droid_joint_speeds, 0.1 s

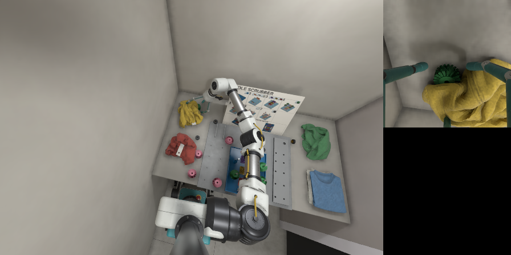R joints 73 12 -57 48 -107 83 53, 713 49 814, 3 36 -93, -91 40 13, 114, tips 0 -47 200, 40 23 199, -83 48 200. Torso joints 291. Base. Camera 111 4 1793, 39 7 -92, 16 -99 0

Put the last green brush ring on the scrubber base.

[0.00, -0.12, -0.04, -0.07, -0.03, -0.06, 0.05, 0.35, 0.000, 0.000, 0.000, 0.000, 0.000, 0.000, 0.000, 0.000, 0.000, 0.000, 0.000, 0.000, 0.00]
